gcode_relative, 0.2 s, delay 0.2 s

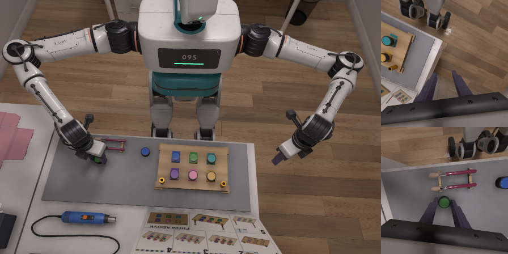R 387 -356 27, 0 0 -100, 31 95 0, 42. L 418 350 130, 0 0 -100, -50 87 0, 49. Base. Camera 706 -35 989, -43 5 -90, 2 100 5

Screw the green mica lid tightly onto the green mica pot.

T1 G91 G1 X0.0 Y0.0 Z5.9 A0.0 B0.0 C0.0 S28.1
